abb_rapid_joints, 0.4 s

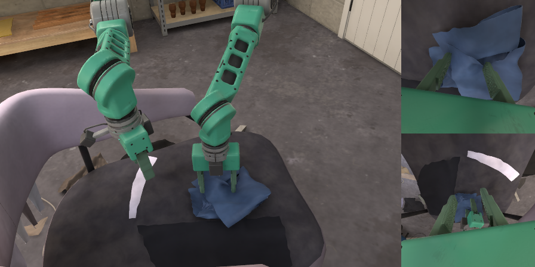R joints -7 15 21 66 139 130 24, 529 -143 624, -4 9 -99, -89 -45 0, 50. L joints -25 6 41 28 24 -87 44, 481 22 473, 4 0 -100, 10 99 1, 69. Torso joints 106. Base. Camera 1064 -16 1171, -76 1 -65, 6 100 -7
T_ROB_R: MoveAbsJ [-7.4,15.0,20.7,66.2,138.6,130.4,24.5], vmax, fine, tool0;
T_ROB_R: g_MoveTo 50.4;
T_ROB_L: MoveAbsJ [-24.6,6.4,41.1,27.8,24.4,-87.3,44.4], vmax, fine, tool0;
T_ROB_L: g_MoveTo 69.4;
Set_torso [106.4];
Set_base [0.0,0.0,0.0];

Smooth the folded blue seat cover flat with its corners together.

T_ROB_R: MoveAbsJ [-7.4,14.7,20.9,66.4,138.5,130.7,24.3], vmax, fine, tool0;
T_ROB_L: MoveAbsJ [-24.5,6.3,40.1,27.5,24.3,-85.9,43.7], vmax, fine, tool0;
T_ROB_L: g_MoveTo 70.0;
Set_base [0.1,0.0,0.0];
